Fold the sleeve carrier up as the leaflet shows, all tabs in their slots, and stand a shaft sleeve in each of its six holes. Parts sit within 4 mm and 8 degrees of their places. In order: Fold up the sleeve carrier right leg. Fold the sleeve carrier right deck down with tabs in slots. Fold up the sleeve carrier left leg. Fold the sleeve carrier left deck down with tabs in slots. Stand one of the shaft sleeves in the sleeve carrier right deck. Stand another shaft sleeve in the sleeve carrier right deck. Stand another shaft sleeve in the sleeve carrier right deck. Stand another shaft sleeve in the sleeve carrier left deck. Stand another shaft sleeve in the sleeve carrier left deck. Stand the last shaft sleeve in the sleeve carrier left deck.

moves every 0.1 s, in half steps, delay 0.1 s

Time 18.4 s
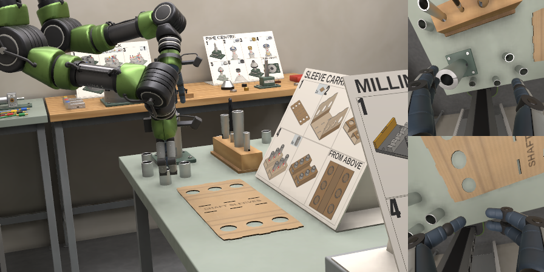C512 R474593593502599513497513401031t500475630i512523630m488523630e393517596 L476564658502600507493507401126t500575645i512426647m488426647e396515702

hold
hold
hold
hold
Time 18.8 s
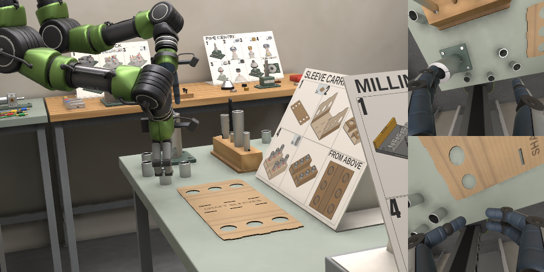C512 R473593593501599514493514401031t500475630i512523630m488523630e393517596 L475564656500600506493506400126t500575645i512426647m488426647e395515702

hold
hold
R496496501 L495498504
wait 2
R497498503
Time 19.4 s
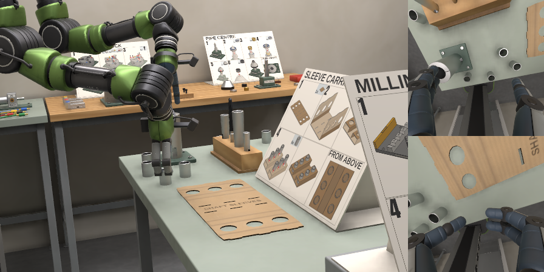C512 R473593593501599514494514401031t500475630i512523630m488523630e392517596 L474564656500600506493506400126t500575645i512426647m488426647e395515703

hold
L498498501
hold
R498498501 B500498501
B501493503
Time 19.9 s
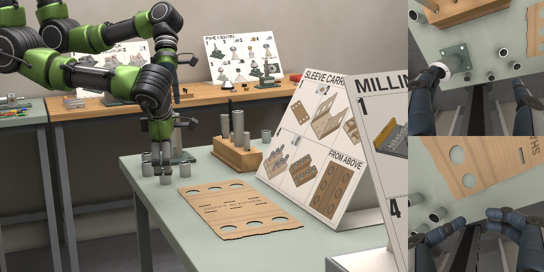C512 R473593593501599514494514401031t500475630i512523630m488523630e392517596 L474564656500600506493506400126t500575645i512426647m488426647e395515702

B502486506
B503479509
B504471512
B506464515
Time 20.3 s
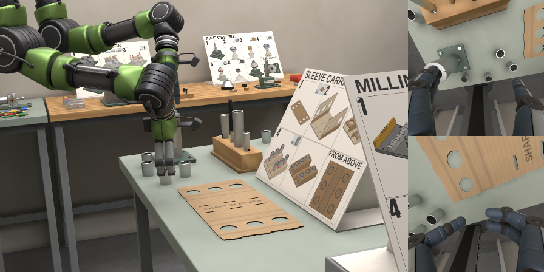C512 R476592589501599514496514401031t500475630i512523630m488523630e395517589 L476564652500600505496505400126t500575645i512426647m488426647e396515695

B507457518
B507452520
B508447522
B509443524
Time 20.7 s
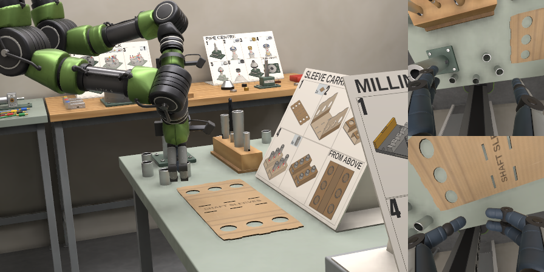C512 R484593576500599514502514401031t500475630i512523630m488523630e403517572 L480564638500600506502506400126t500575645i512426647m488426647e398515678

B510439526
B510437527
B510435527
B510434527
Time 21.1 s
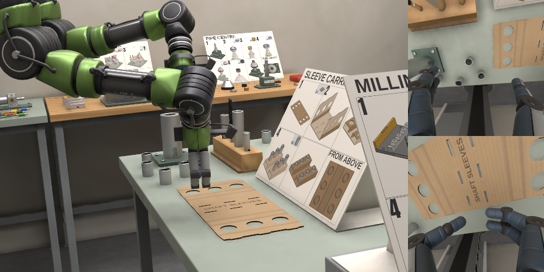C512 R495593560499599514509514401031t500475630i512523630m488523630e416517550 L487564622499600506509506401126t500575645i512426647m488426647e402515655

B511434528
B511436528
B510437527
B509440525
